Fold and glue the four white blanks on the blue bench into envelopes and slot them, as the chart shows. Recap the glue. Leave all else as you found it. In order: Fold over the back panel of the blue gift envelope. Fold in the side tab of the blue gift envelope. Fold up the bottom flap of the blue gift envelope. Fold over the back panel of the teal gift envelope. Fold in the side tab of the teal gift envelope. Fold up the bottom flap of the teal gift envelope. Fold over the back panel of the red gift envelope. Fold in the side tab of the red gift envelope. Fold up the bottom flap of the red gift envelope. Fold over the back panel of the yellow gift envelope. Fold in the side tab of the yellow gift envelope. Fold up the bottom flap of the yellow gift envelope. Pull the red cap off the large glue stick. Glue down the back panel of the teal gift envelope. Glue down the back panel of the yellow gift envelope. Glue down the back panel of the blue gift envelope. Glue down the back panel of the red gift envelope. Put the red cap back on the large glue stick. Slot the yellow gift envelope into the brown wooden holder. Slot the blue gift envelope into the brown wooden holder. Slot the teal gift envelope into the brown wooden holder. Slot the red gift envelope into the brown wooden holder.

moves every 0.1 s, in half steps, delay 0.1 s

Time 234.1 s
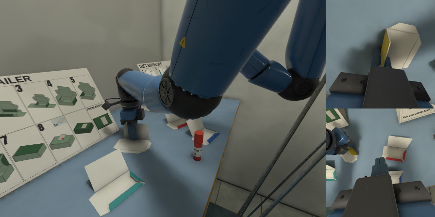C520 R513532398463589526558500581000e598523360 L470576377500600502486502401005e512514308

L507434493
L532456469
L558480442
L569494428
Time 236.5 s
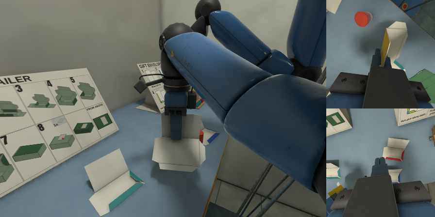C520 R513522397463589526558500581000e597515361 L509552338501600502486502401005e536514265

R500480500e509468498 L500480500e500468498
hold
L500500500
R500500500
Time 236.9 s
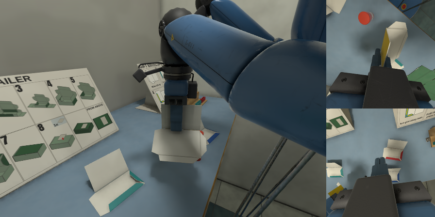C520 R513517397463589526558500581000e598508360 L509548338501600502486502401005e536508265

hold
hold
R495524493492506500500 L488498512504486501500
R487562483477518502500 L466500530509462504500
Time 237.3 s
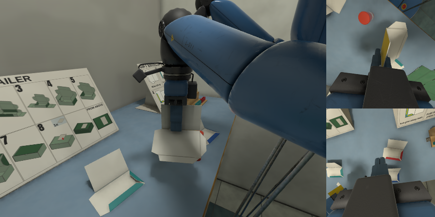C520 R512519397464590525560502580000e598508360 L508547339500600503490503401005e536508265

R480586478469524504500 L451500542511446504500
R475590479466526506500 L447498545510442502500
R474588479466526506500 L447498545508442500500
R474586477466524508500 L449502543505442495500
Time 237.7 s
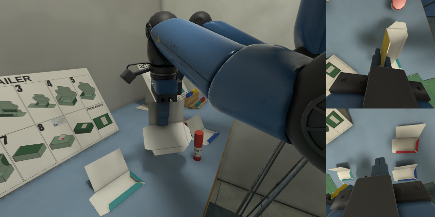C520 R507539392464593509574522564000e600508359 L497547348496599510532510406005e533508274

R474588479468524510500 L451500542502442490500
R471590480467526512500 L453496542500442488500
R469588480467526514500 L454498540497442485500
R469586480469526514500 L454502540495444483500
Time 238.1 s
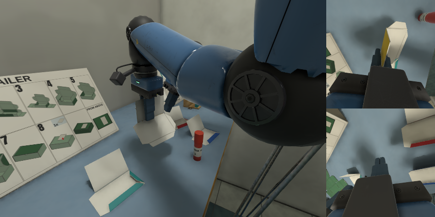C520 R501559388457590494581542541000e600508359 L486548358502600509571505429005e525507287

R473582481473524513500 L456506538494444480500
R479576482479518512500 L459510533494446478500
R488554488486512510500 L466520530492446478500
R495522495 L470530529490446478500
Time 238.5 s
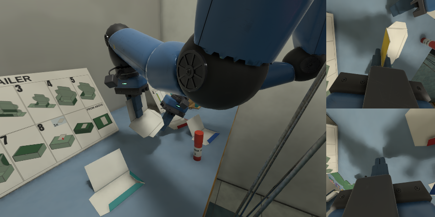C520 R497574384449585486582553523000e599508360 L478550365513599507591491460005e517504296

L474536528490446476500
R500498500 L479542526492448476500
L479546525490448476500
L479544523490448476500
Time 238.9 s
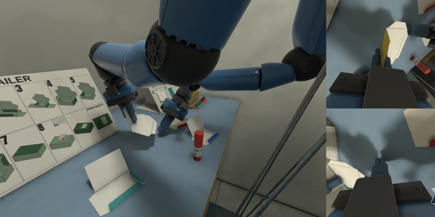C520 R496575384448584486581554521000e598508360 L472560372531595507595469506005e505497307

L484532517493460482500
hold
hold
L502498498500500500500
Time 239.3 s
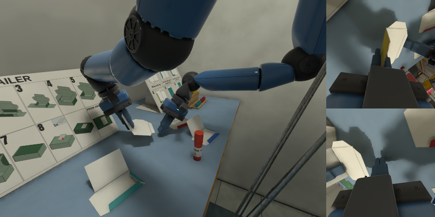C520 R496575384448584486581554521000e598508360 L470564374537592510589462523005e500494310

hold
hold
R485506495 L500502500
R459514488 L500508500500500502500
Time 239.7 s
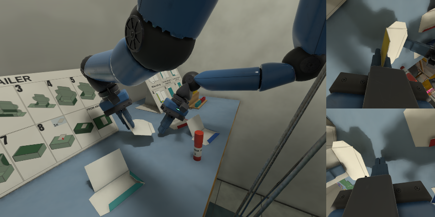C520 R495576384447584486581554521000e597508360 L470564374537592510589462523005e500494310

R458516488 L500516500499500504500
R475508493 L500526502499500506500
R492504499500500502500 L500530500495500513500
L500530498493500525500
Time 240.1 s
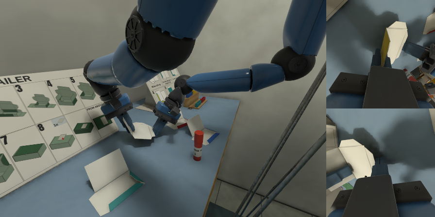C520 R489578382448584486581554521000e592508362 L470569374533594509591465524005e501494310

R500498500 L502528498492500531500
L502524498492500533500
L500524500492502531500
L500526500493502525500
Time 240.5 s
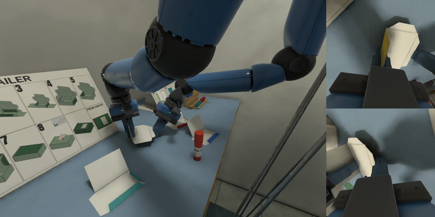C520 R489578382447584486581555521000e592508362 L469575374508600503596492525005e509498308

L500526500495500515500
L502524500498500510500
R494498499 L502516500
R487494495
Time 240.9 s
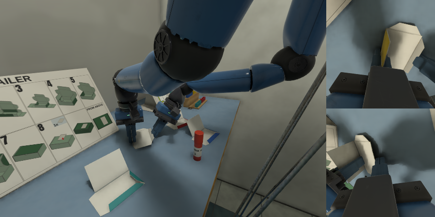C520 R489578382447584486581555521000e592508362 L469580374500600500597500525005e510498309

R479494492 L500506498500500500500
R471494492
R471494492
R485500495
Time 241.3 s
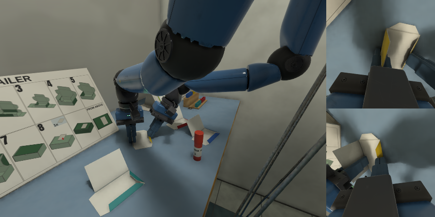C520 R484577381447584486581555521000e589508363 L469580374499600500597501525005e510498309

R494512499
R498528500
R502528500
R502524500
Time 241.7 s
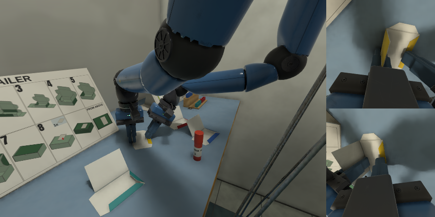C520 R483579380446583486580556521000e587508364 L469580374499600500597501525005e510498309

R502524500
hold
hold
hold
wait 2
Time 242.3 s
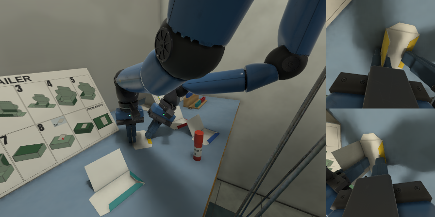C520 R483579380445583486580556521000e587508364 L469580374499600500597501526005e510498310

R504508501
R504482501
R506472499
R502480500
hold
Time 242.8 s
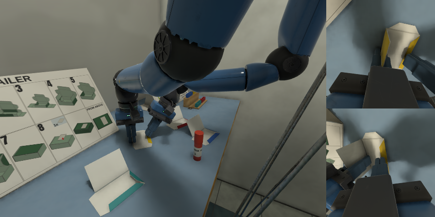C520 R484575380447583486581555521000e589508363 L469580374500600500597500525005e510498309

hold
hold
hold
hold
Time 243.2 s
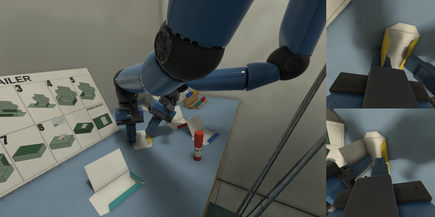C520 R484575380447583486581555521000e589508363 L469580374499600500597500525005e510498309

hold
hold
R537496511500498500500
R569492521500492500500 L500500500
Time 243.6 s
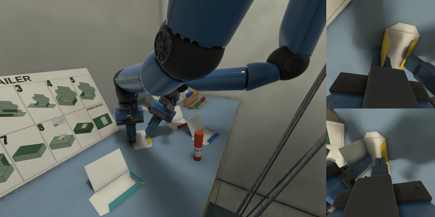C520 R485575381447583486581555521000e592508363 L469580374499600500597500525005e510498309

R558494525500478500500 L502472498500506500500
R528498526500466500500 L505444497500516500500
R510500524500458500500 L502450498500530500500
R502502521500454500500 L498472502500540500500
